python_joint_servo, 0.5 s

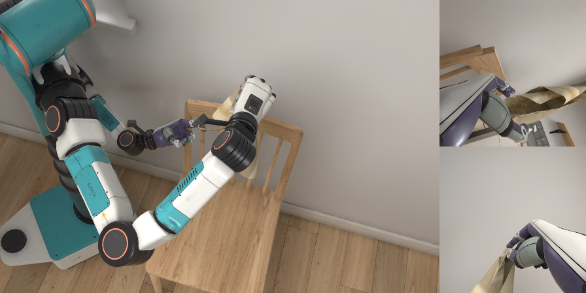R joints -33 82 69 108 136 -51 -15, 450 -354 1216, 35 64 -68, 72 28 63, 0, tips 18 48 121, 23 61 122, 6 50 124, -8 29 64, -17 30 57. L joints 15 2 -76 95 80 50 32, 351 -241 890, 35 -81 47, -93 -34 11, 69, tips 15 -6 122, 23 -89 123, 6 -90 123, -9 -31 78, -18 -32 70. Torso joints 342. Camera 41 -901 2142, 26 41 -88, 88 -48 3
right.servo_j([-0.582, 1.423, 1.205, 1.877, 2.371, -0.886, -0.259])
right.gripper.move(0.000)
right.move_thumb(0.018, 0.048, 0.121)
right.move_index(0.023, 0.061, 0.122)
right.move_middle(0.006, 0.050, 0.124)
right.move_ring(-0.008, 0.029, 0.064)
right.move_little(-0.017, 0.030, 0.057)
left.servo_j([0.254, 0.040, -1.333, 1.664, 1.401, 0.871, 0.553])
left.gripper.move(0.069)
left.move_thumb(0.015, -0.006, 0.122)
left.move_index(0.023, -0.089, 0.123)
left.move_middle(0.006, -0.090, 0.123)
left.move_ring(-0.009, -0.031, 0.078)
left.move_little(-0.018, -0.032, 0.070)
torso.move(0.342)

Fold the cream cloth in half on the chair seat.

right.servo_j([-0.622, 1.380, 1.271, 2.043, 2.281, -0.822, -0.116])
right.move_thumb(0.018, 0.064, 0.113)
right.move_index(0.022, 0.055, 0.121)
right.move_middle(0.005, 0.039, 0.118)
right.move_ring(-0.008, 0.029, 0.063)
right.move_little(-0.017, 0.031, 0.058)
left.servo_j([0.255, 0.040, -1.335, 1.656, 1.397, 0.875, 0.562])
left.gripper.move(0.065)
left.move_middle(0.006, -0.087, 0.123)
left.move_little(-0.018, -0.032, 0.071)
torso.move(0.344)
